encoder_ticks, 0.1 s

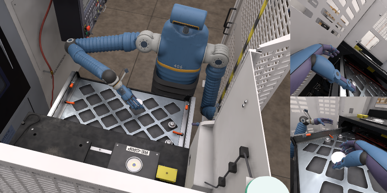R joints 22 77 -16 141 -75 53 -153, 391 -214 101, -34 52 -79, 81 59 4, 68, tips 7 32 147, 24 126 137, 7 103 142, -11 100 137. L joints 2 5 11 144 39 -62 68, 554 192 117, 50 -86 -10, -86 -50 -5, 116, tips 15 27 139, 23 -111 142, 6 -111 142, -11 -111 137. Torso joints 447. Camera 1445 -20 1460, -62 -8 -78, -22 97 7
2297,2920,1862,3656,1198,2657,312,68,7,32,147,24,126,137,7,103,142,-11,100,137,2071,2105,2173,3681,2491,1338,2818,116,15,27,139,23,-111,142,6,-111,142,-11,-111,137,447

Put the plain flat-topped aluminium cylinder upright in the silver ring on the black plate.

2321,2908,1861,3650,1204,2675,321,53,11,66,139,24,126,137,6,88,142,-9,83,137,2071,2105,2173,3682,2491,1338,2818,116,15,27,139,23,-111,142,6,-111,142,-11,-111,137,447
